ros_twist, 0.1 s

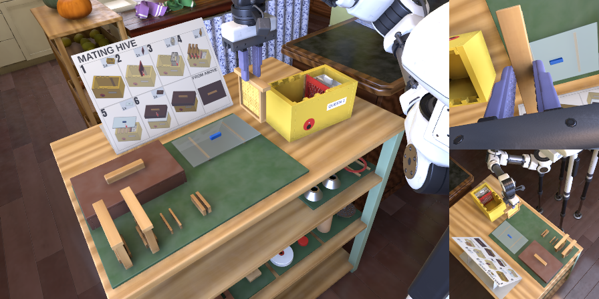R 631 148 250, 0 0 -100, -4 100 0, 21. Base. Camera 39 479 594, 71 -29 -64, -45 -89 -9

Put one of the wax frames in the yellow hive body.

twist: {linear: {x: 0.087, y: -0.210, z: 0.030}, angular: {x: -0.03, y: -0.01, z: -0.06}}
gripper: {position: 0.000}
cmd_vel: {linear: {x: 0.000, y: 0.000}, angular: {z: 0.00}}
